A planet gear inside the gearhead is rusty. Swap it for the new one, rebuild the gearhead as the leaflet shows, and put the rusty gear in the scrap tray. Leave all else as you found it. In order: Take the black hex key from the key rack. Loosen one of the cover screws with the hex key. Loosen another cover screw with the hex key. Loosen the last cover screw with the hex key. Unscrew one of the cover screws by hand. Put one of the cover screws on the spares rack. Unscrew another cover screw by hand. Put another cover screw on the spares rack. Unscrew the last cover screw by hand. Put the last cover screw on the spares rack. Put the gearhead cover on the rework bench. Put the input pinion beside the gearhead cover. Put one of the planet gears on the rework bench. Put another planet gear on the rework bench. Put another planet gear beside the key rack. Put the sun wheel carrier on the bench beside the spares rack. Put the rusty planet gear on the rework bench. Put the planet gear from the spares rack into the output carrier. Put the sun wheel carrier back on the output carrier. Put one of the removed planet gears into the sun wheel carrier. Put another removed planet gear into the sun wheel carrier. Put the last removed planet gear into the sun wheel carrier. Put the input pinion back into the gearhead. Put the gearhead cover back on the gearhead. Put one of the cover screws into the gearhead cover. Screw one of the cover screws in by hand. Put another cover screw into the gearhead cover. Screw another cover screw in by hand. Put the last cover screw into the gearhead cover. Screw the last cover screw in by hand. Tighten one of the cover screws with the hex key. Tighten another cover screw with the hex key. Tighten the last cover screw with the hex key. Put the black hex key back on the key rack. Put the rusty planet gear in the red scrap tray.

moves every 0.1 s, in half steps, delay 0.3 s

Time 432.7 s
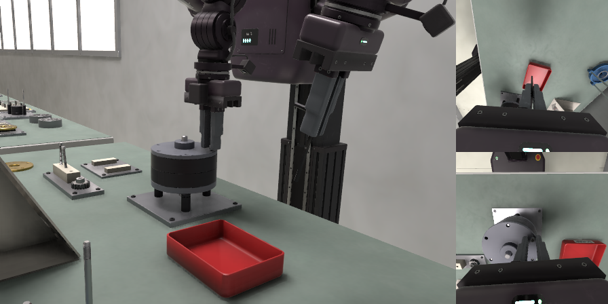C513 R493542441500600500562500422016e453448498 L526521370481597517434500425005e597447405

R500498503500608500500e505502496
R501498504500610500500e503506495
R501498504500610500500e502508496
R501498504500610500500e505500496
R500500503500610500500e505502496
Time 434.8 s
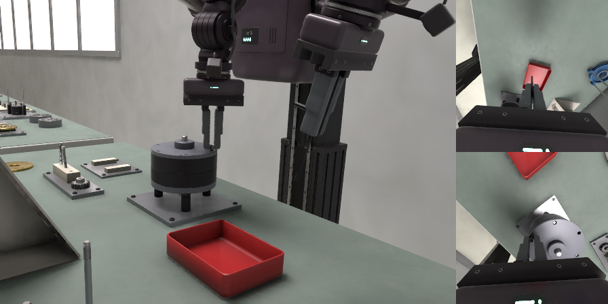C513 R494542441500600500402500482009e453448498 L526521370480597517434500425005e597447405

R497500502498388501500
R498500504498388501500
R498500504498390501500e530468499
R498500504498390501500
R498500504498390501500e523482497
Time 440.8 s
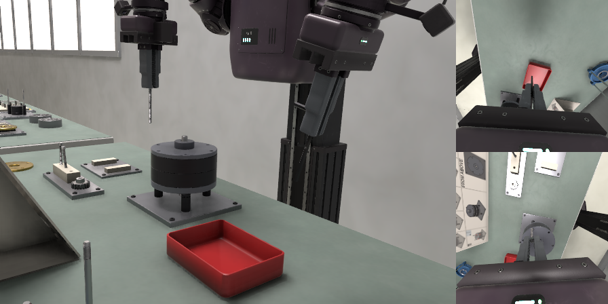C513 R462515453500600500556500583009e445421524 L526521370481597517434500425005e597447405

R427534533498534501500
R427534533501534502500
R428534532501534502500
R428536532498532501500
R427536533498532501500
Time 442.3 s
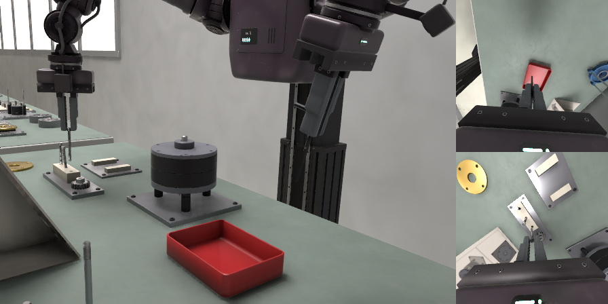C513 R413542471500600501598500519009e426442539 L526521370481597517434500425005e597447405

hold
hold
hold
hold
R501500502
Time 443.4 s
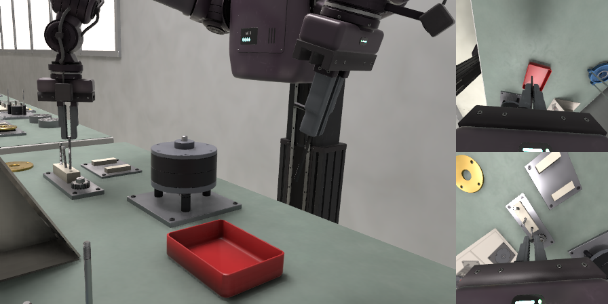C513 R413546471500600500598500519009e425446539 L526521370481597517434500425005e597447405

R500504503
hold
R501502502
R502504503
hold
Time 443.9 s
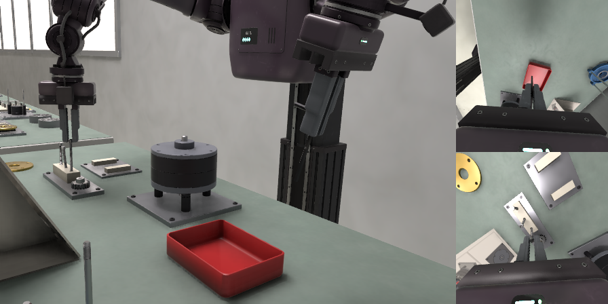C513 R413548471500600500598500519009e425447538 L526521370481597517434500425005e597447405

R501502504
R501506504
R501508504
R500508503
R500508503
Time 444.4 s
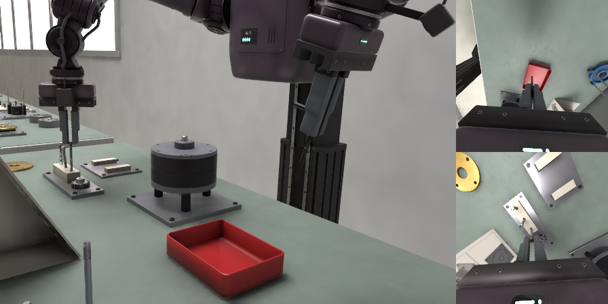C513 R414549471500600500598500519009e425447538 L526521370481597517434500425005e597447405

R501508502
R501508502
R501506504
R501506504
R500504503
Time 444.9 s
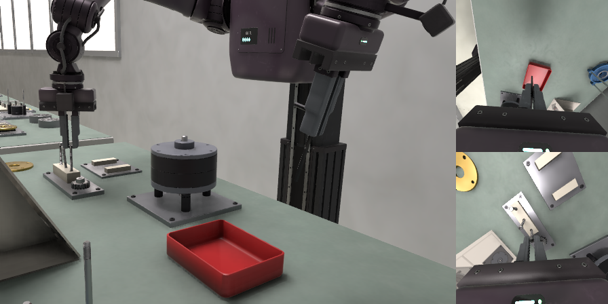C513 R414552471500600500598500519009e425448538 L526521370481597517434500425005e597447405

R500504503
R500504503
R500498503
hold
hold
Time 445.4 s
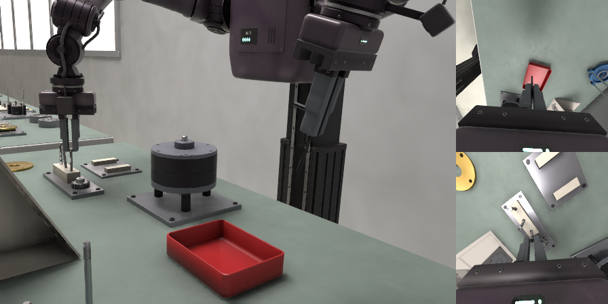C513 R414553471500600500598500519009e424449537 L526521370481597517434500425005e597447405

hold
hold
hold
R501498504500500500514
R501500504500500500510
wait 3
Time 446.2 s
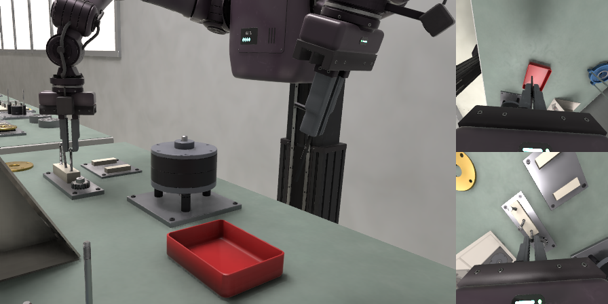C513 R413553471500600500598500519009e424449537 L526521370481597517434500425005e597447405

hold
hold
hold
R501490502
R504478502498500501503
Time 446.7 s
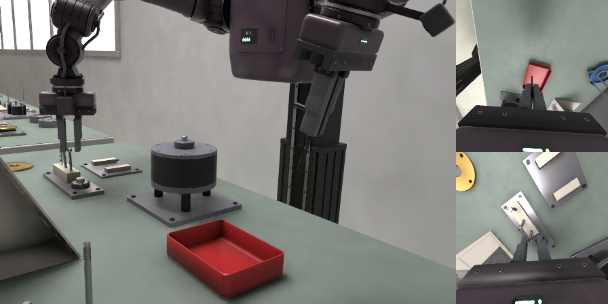C513 R413553471500600501598500519019e424449537 L526521370481597517434500425005e597447405

R514466499
R526458494500500500510
R544454485
R561454477499500498518
R568454473499502498500
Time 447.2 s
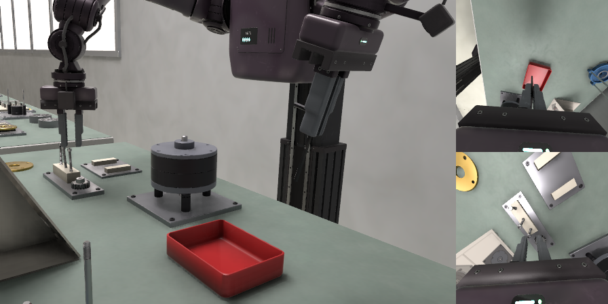C513 R415549471499600500598501519019e425447538 L526521370481597517434500425005e597447405

R567454475500502500507
R565454476
R567458475
R571474474
R577490474500500500504
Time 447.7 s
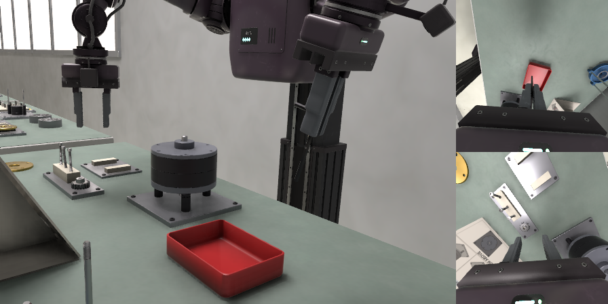C513 R430537464500600500598500518044e427442535 L526521370481597517434500425005e597447405

R578498473e522498454
R580500475
R581500476e535484451
R581502476499500498504
R580500475
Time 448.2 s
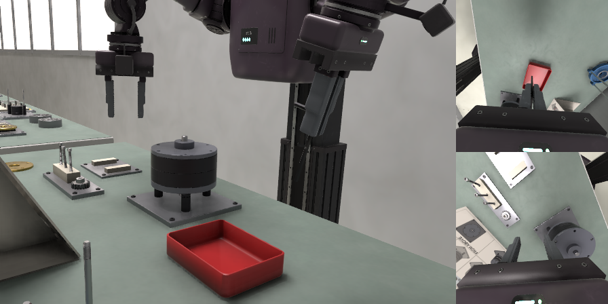C513 R448531457499600500598501518048e433439525 L526521370481597517434500425005e597447405

R577502474e538502449
R568504476
R556508481
R532518489
R510524500500500500504
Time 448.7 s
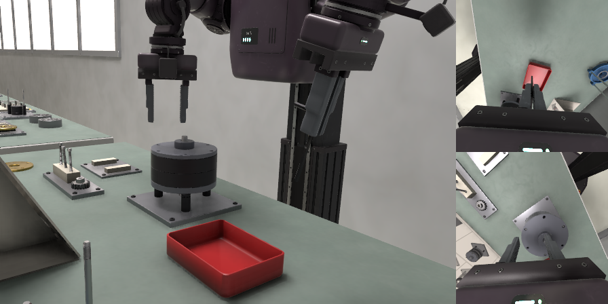C513 R471531449500600500598500518052e442437513 L526521370481597517434500425005e597447405

R498522504
R498516504
R501508504
R502502503500500500497
hold
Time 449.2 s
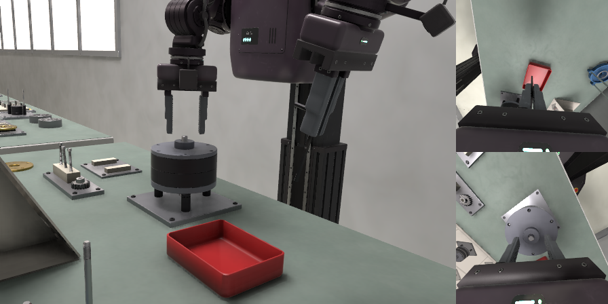C513 R480536446500600500598500518052e446440507 L526521370480597517434500425005e597447405

hold
hold
hold
hold
R500506503500500500496
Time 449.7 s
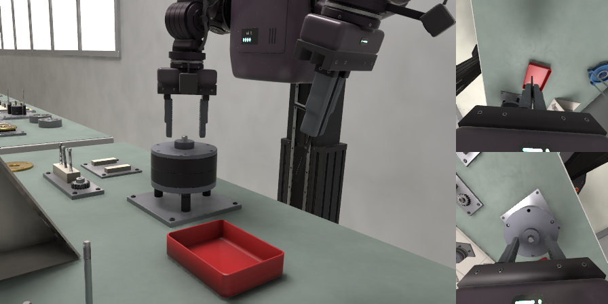C513 R480538445500600500598500518053e446441506 L526521370481597517434500425005e597447405

R498514501500500500493
R498518501
R498516501
R498514501
R500510503
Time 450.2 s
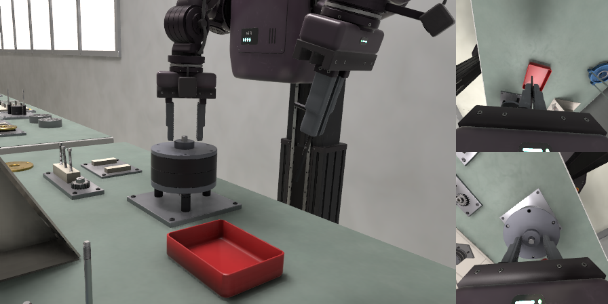C513 R480539445500600500598500518046e446442506 L526521370481597517434500425005e597447405

hold
hold
R501498504498500501460
R500498503498500501460
R500498503500500500460
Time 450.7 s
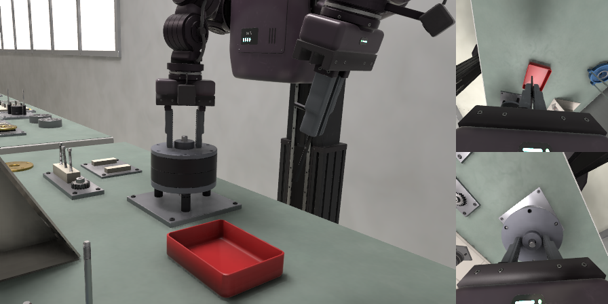C513 R480543445500600500598500518046e446443505 L526521370481597517434500425005e597447405

R500500503500500500460
R500500503500500500490
R500500503500500500490
R500500503500502500490
hold
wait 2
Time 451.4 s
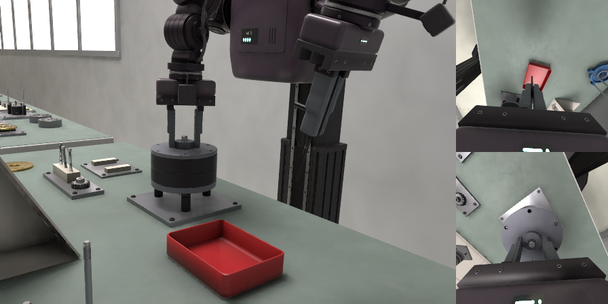C513 R480543445499600500598501518038e446443505 L526521370481597517434500425005e597447405

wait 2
R500498503
R500496503
R500494503
R500492503
R500490503
hold
R500490503
R500488503
R500486503
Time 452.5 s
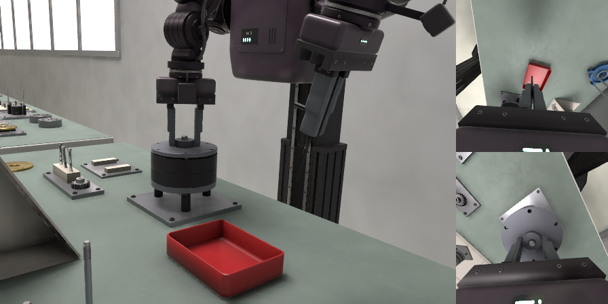C513 R480542445500600500598500517038e446443505 L526521370481597517434500425005e597447405

R501486504
R502484503
R502484503
R501484504
R500486503
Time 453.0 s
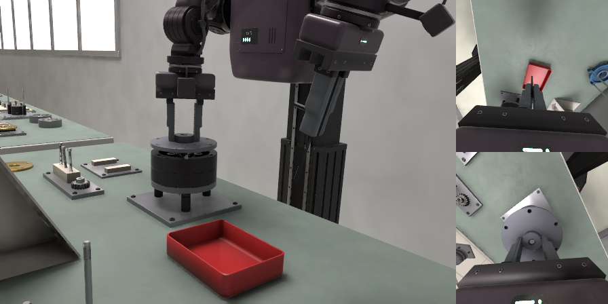C513 R480539445500600500599500517038e446442506 L526521370481597517434500425005e597447405

R500486503
R501486504
R501484504
R501484504
R501486504
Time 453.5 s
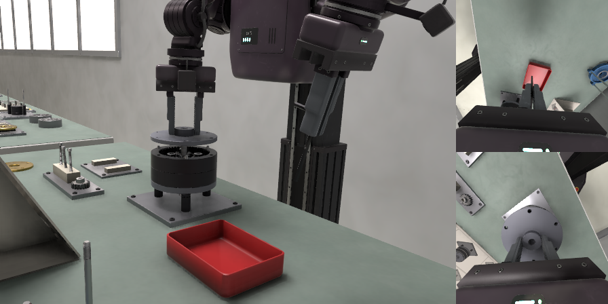C513 R480536445499600500599501517038e446440506 L526521370481597517434500425005e597447405

R500486503
R500484503
R500486503
R501490504
R501492504
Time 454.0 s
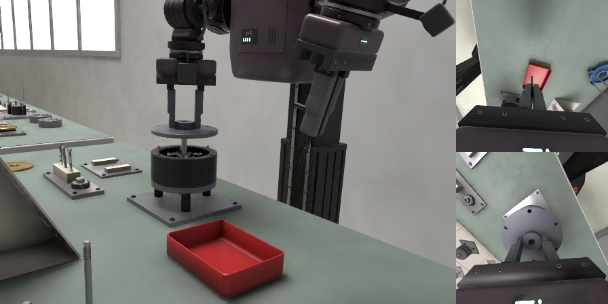C513 R480533445499600500599501517038e446438507 L526521370481597517434500425005e597447405

hold
hold
hold
R497492518499502498500
R492486537499508498500
R483484559500514500500
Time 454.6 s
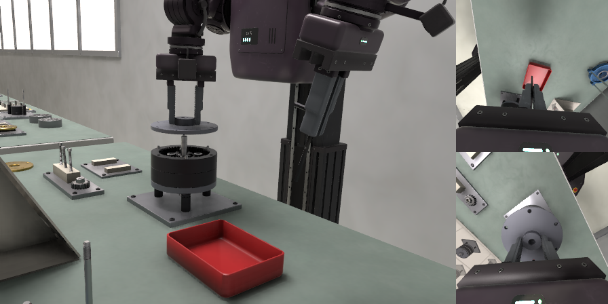C513 R480531445499600500599501517038e446437508 L526521370481597517434500425005e597447405

R478488574500518500500
R477496580500520500500
R477504580500522500500e471490557
R476508578500522500500e478480559
R477508580502522499500
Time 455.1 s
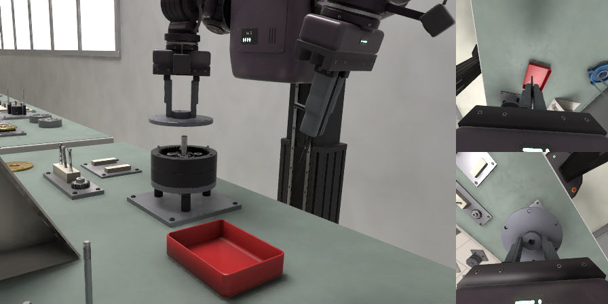C513 R477529454500600500600500510038e439437517 L526521370481597517434500425005e597447405

R477508580502524499500
R476512578500524500500e476510566
R480524567500520500500
R485538555500516500500
R491556540500512500500
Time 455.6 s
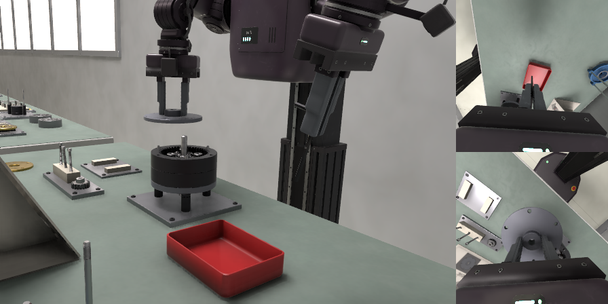C513 R470532477500600499599500486038e430435535 L526521370480597517434500425005e597446405

R494570528500510500500
R496574524501510502500
R496570521500508500500
R498560514500504500500
R499552508
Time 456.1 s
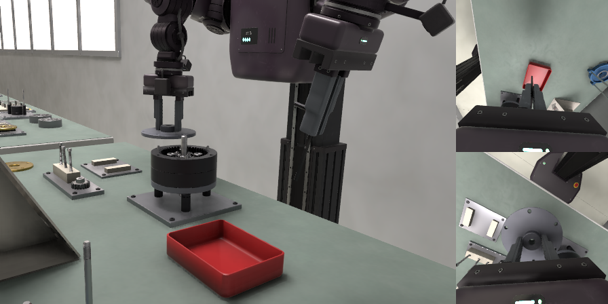C513 R466543490500600499596499472038e425444544 L526521370480597517434500425005e597447405

R500548503
R501546502
R501536502
R501524502
R500512503
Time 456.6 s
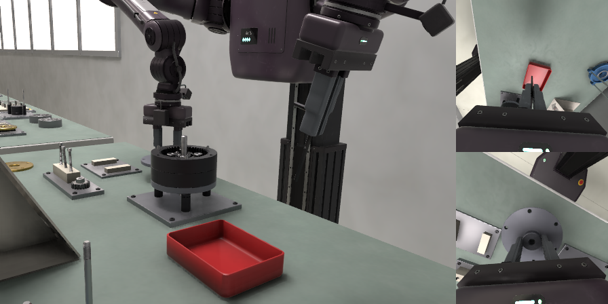C513 R465561493500600500595500468038e423454540 L526521370481597517434500425005e597447405

hold
hold
hold
hold
hold
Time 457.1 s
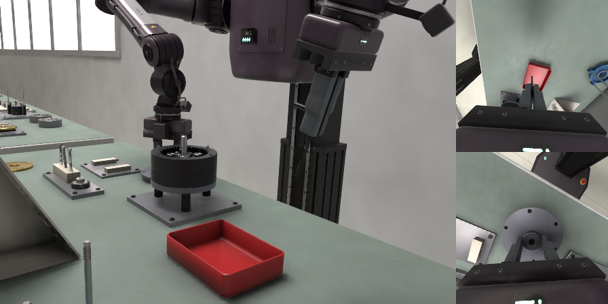C513 R465569493500600500595500468038e422459538 L526521370481597517434500425005e597447405

R500496500
hold
R501498502
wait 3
R500498503
R500502503
R500504503
R501504502
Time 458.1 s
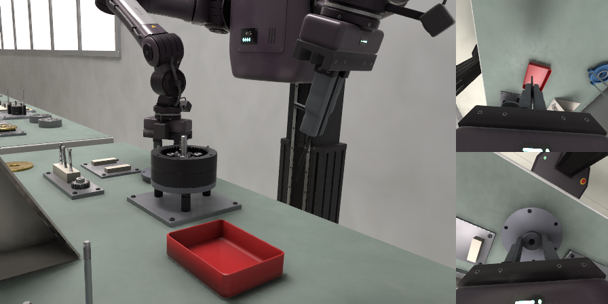C513 R465569493500600500595500468038e423459538 L526521370481597517434500425005e597447405

R501502502
R501502502
R500502503
R500502503
R501504504
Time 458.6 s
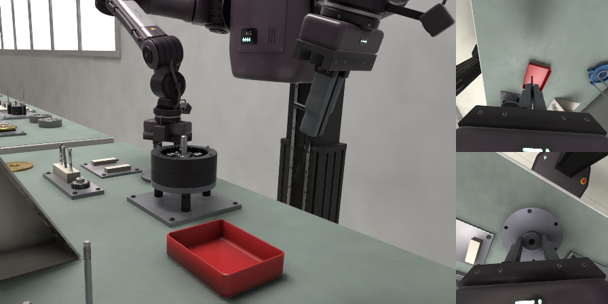C513 R465570493500600500595500468038e423460538 L526521370481597517434500425005e597447405

R501506504
R500498503
hold
hold
hold
